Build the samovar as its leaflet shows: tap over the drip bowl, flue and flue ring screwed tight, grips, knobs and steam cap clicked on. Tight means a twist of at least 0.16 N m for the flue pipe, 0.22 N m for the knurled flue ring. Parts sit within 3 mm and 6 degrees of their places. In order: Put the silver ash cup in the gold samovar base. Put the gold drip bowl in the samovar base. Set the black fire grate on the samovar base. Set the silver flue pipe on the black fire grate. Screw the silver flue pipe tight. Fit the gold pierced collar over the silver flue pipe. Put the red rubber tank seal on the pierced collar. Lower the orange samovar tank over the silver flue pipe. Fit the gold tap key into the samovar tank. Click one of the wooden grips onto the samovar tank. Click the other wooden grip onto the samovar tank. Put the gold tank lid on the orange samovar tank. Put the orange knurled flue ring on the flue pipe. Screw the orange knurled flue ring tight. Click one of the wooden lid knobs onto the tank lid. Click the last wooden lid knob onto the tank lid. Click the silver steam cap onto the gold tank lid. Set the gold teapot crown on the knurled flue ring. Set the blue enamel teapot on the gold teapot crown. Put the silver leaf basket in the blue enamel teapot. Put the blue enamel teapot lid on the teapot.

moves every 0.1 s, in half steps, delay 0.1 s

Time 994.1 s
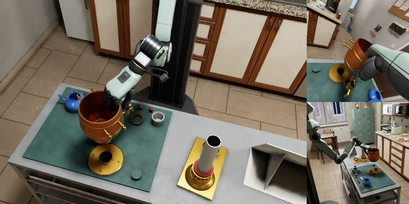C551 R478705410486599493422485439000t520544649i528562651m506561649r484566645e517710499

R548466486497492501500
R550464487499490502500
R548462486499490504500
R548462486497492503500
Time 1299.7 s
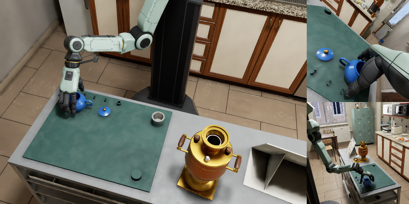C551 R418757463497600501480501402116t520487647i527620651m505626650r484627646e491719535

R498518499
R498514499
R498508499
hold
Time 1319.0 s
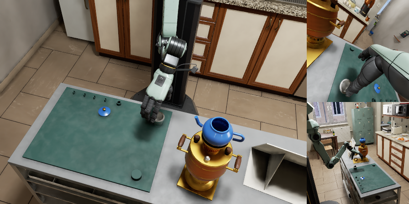C551 R515730433497600502446500416116t519487647i527625649m505626650r483627646e526723527

R501532537500504500500
R502524529
R500518522
R499512515502502501500
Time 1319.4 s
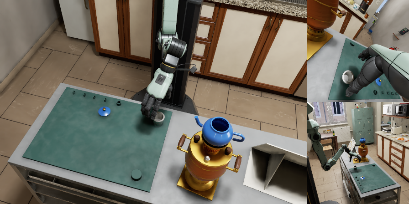C551 R515737442497600502444500417116t519487647i527625649m505626650r483627646e526726541

R499506508
R500504504
R499502502
hold
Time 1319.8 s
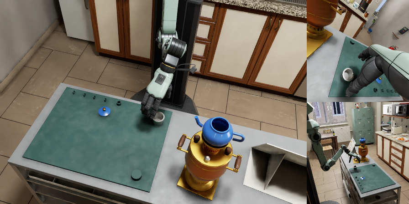C551 R515738443497600503443500418116t519487647i527625649m505626650r483627646e526726542

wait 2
Rr501499500
Ri502500500r500486501
Ri503500500m502500500r500452492
Ri503501500r502427460
Rm502500500r503442439
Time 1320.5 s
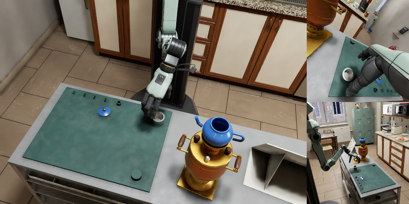C551 R515738443497600503443500418116t520487648i529625649m506626650r483606646e526726542

Ri501500500r503473449
hold
Rr501499492
Ri500497501m500499500r500501495
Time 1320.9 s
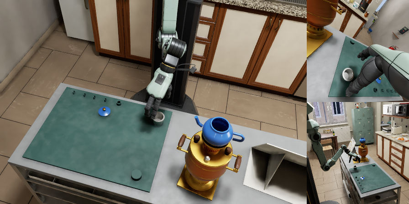C551 R515738443497600503443500418116t520487648i531625649m508626650r487547584e526726542

R499502502t500504501i500494501m500496500
R499504502t500507501i500491500m500492499
R500508500t500510501i500490500m500490500
R500514500t500510500i500490500m501489500
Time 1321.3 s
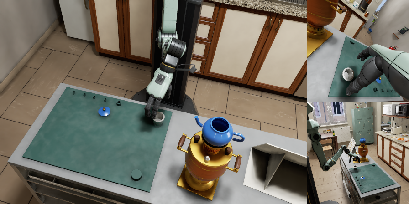C551 R515739443497600503443500418110t520491648i531618650m508622650r487549580e526726542

R500520500t500510500i500495500m501490500
R499524497t500510500i500496500m500490500
R499526497t500505500i500496500m500495500
R498526499t500501500i501500500m500499500
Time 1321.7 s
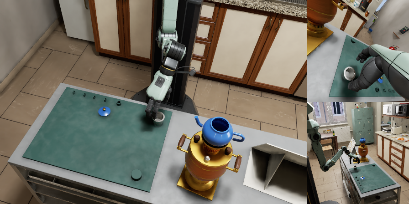C551 R515743443497600503443501418086t520504649i530609650m508608650r487549580e526727544

R500524500t500506500i500497500m500497500r500500499
R500524500t500501500i500499500m500499500r500499500
R499522502t500504500i500498500m500497500r500500499
R500520500498500499500t500499500i500499500m500501500r500500501
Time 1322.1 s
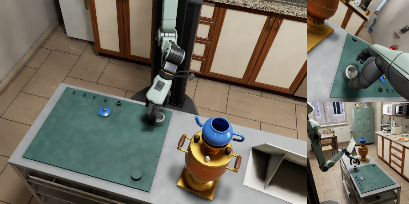C551 R515749443497600503443501418078t520509649i531606650m508605650r487548579e526727547

R500516500m500501500
R499512502m500501500
R499506502
R500504500
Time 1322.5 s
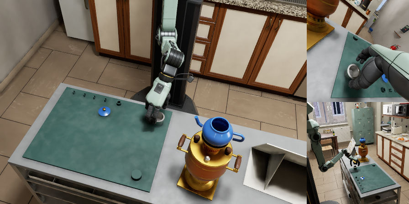C551 R515753443497600502443500418078t520508649i531605650m508605650r487548580e526727549

hold
hold
R500502500
R498506499
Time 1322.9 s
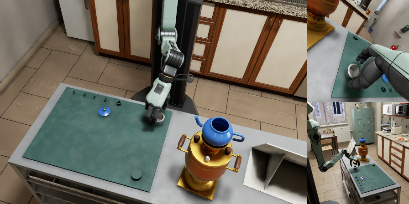C551 R515753443497600502443500418078t520508649i531605650m508605650r487548580e526727549

R499510497
R501512498
R500514500
R500512500
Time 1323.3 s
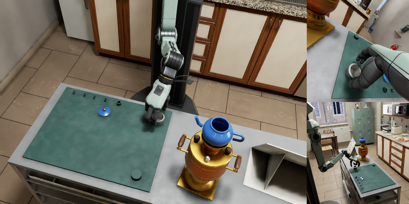C551 R515756442497600502443500418078t520508649i531605650m508605650r487548580e526727550

R500508500
R503504499
hold
hold
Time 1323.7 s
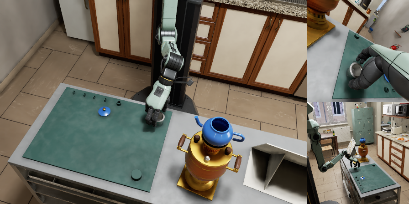C551 R515757442497600502443500418078t520508649i531605650m508605650r487548580e526727550

hold
R500502500
R500506500t500501500i500499500m500498500
Rt500504500i500495500m500495500
Rm500495500
Rt500504500i500495500m500495500
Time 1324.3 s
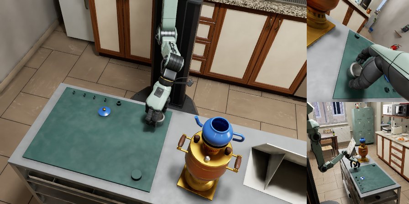C551 R515758442497600502443500418075t520509649i531604650m508603650r487548580e526727550

Rt500504500i500495500m500495500
Rt499504500i500495500m500495500
Rt499504500i500495500m500495500
Rt500504500i500495500m500495500
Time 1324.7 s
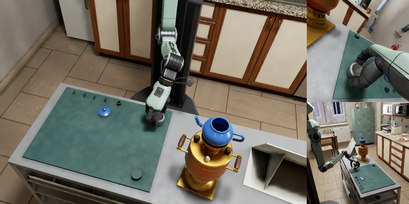C551 R515758442497600502443500418064t520514649i531597650m508597650r487548580e526727550

Rt500504500i500495500m500495500
Rt500504500i500495500m500495500
Rt500499500i500495500m500499500
Rt500503500i500499500m500499500r500500499
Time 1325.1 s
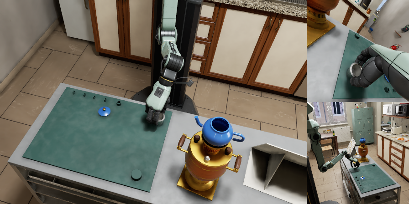C551 R515758442497600502443500418055t519517649i531591650m508591650r487548580e526727550

Rt501507499i500498499m500498499r500500497
Rt501512498i499497499m500495498r500500496
Rt501511499m500495499r500500496
Rt500511499i499494499m500494499r500500496
Rt500510499r500500497
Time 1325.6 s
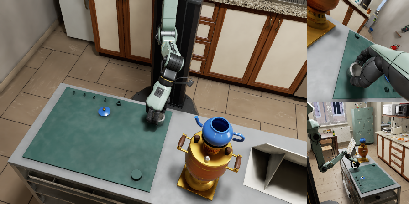C551 R515758442497600502443500418053t520519648i531591650m508591650r487548576e526727550

Rr500500497
Rr500501497
hold
R500496500r500501497
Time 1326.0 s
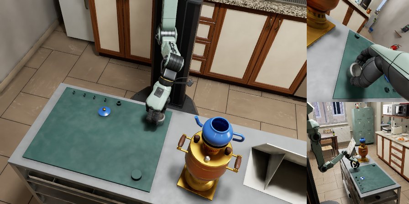C551 R515758442497600502443500418053t520519649i531590650m508591650r487549572e526727550

R500492500
R500488500r500501497
R500484500
R501482498
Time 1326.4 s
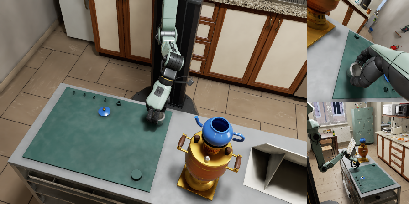C551 R515756442497600502443500418053t520519649i531590650m508591650r487550568e526727550

R501484498r500501499
R500490500
R499494502
hold
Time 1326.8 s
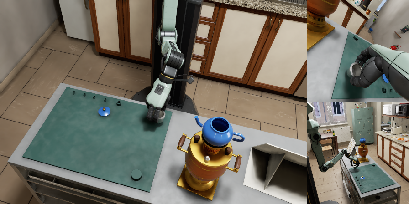C551 R515753442497600502443500418053t520519649i531590650m508591650r487551567e526727549

hold
hold
R501496498
R501488498
R498480499
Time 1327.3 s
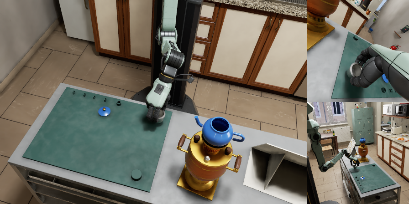C551 R515753442497600502443500418053t520519649i531590650m508591650r487551567e526727548

R498474499
R498464493
R497454486
R495450473500498500500
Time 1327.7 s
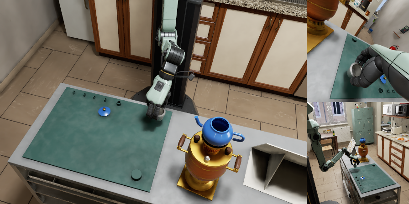C551 R515747442497600502443500418053t520519649i531590650m508591650r487551567e526727545

R493448461502496501500
R494450455502496501500
R494452448500496500500
R494452448500494500500
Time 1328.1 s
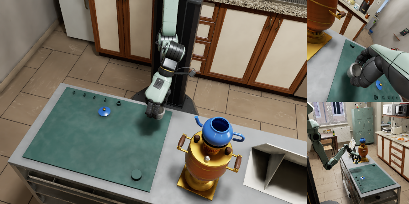C551 R513735434497600502445500416053t520519649i531590650m508590650r487551567e526725532

R493450450500494500500
R493452450498496499500
R495456451498496499500
R496456449500496500500
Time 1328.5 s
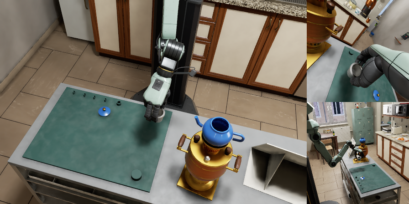C551 R512725422497600502449500414053t520519649i531590650m508590650r487551567e525720517

R496454449500494500500
R497452452
R498448454498496499500
R500444455498496499500
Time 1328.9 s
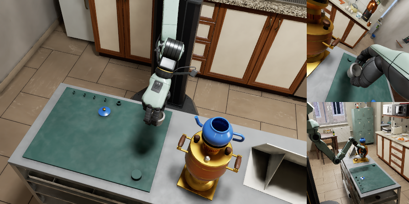C551 R511715411497600502452501413053t520519649i531590650m508590650r487551567e524713503

R504442456500496500500
R509442460
R513444464499498502500
R514444463497498501500
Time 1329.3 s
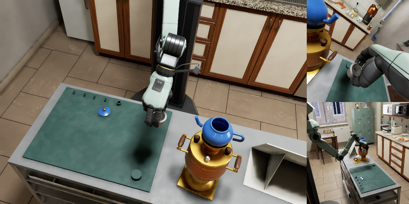C551 R512701401497600503454501411053t520519649i531590650m508590650r487551567e524702488

R514442463498498499500
R515442465
R515440467500498500500
R513440466
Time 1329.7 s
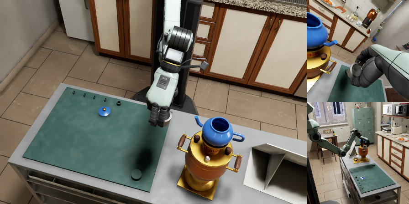C551 R515688392497600502455501411053t520519649i531590650m508590650r487551567e525692477

R511442466498498499500
R511444466498496499500
R513442466
R515442467
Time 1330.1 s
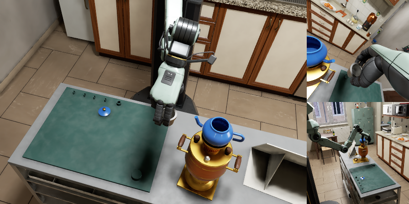C551 R517677386497600502457501410053t520519649i531590650m508590650r487551567e526683471

R516444468
R521450472
R531458480
R548470486499502502500
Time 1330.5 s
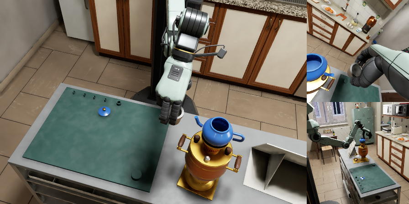C551 R522664378497600502457501410053t520519649i531590650m508590650r487551567e529669463

R563480492499504502500
R568486496501506503500
R567488498501506503500
R567490498502506501500
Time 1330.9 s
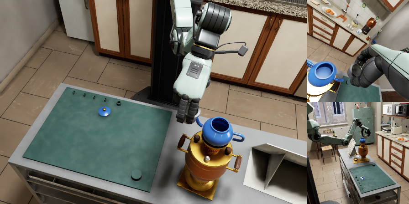C551 R534660376496600503455501411053t519519649i531590650m508590650r487551567e537665461

R565490497502506501500
R563494496
R557498496500502500500
R544506497
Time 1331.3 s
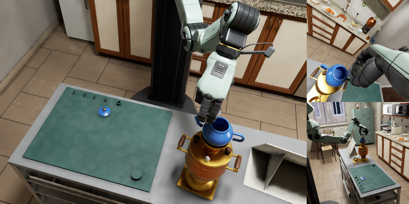C551 R550658375495600504451501413053t520519649i531590650m508590650r487551567e549659461

R530514499
R520516499
R513514499
R507512498
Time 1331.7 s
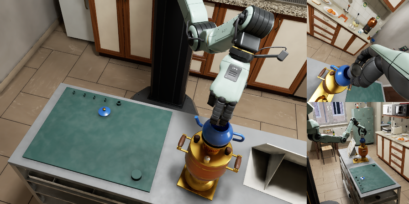C551 R556660375495600504451501413053t520519649i531590650m508590650r487551567e551660462

R501510498
R500506500
hold
R499500502
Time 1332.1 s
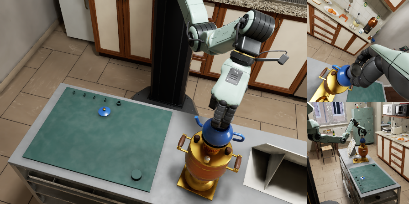C551 R557663374495600504451501413053t520519649i531590650m508590650r487551567e552661463

hold
hold
hold
R499502497
R499506497
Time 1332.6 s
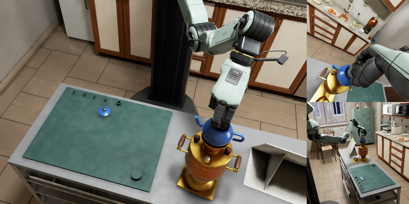C551 R557663375495600504451501413053t519519649i531590650m508590650r487551567e551662463

R499510497498500499500
R499514497
R499516497
R500516500
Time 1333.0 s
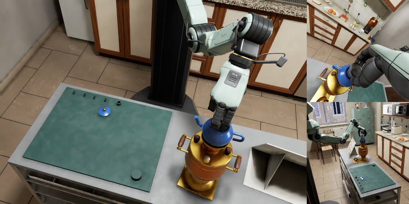C551 R557665374496600503451501413053t519519649i531590650m508590650r487551567e551663463

R500516500
R500514500
R500514500
R500514500
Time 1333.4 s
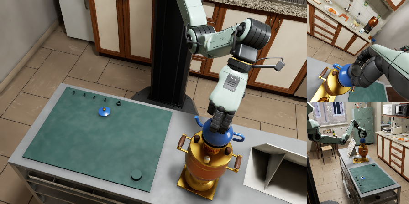C551 R557669374496600504451501413053t519519649i531590650m508590650r487551567e551665464

R502512501
R502508501
hold
hold
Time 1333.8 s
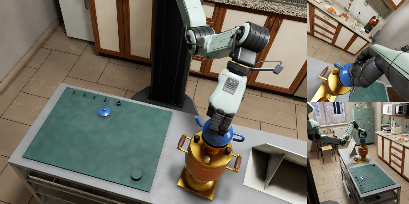C551 R557671374496600503451501413053t519519649i531590650m508590650r487551567e551667465

hold
R499500502
R497500501
R497502501
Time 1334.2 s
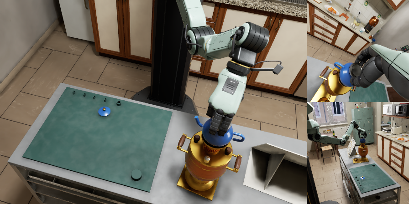C551 R557672374496600503451501413053t519519649i531590650m508590650r487551567e551667465

R497502503
R499502502
R500502500
R499504502
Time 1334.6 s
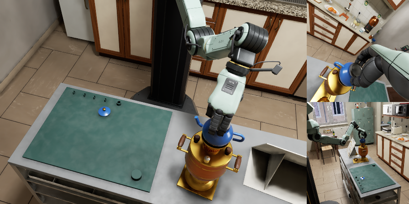C551 R557672374496600503451501413053t519519649i531590650m508590650r487551567e550668465

R499506502
R498504499
R498504499
hold
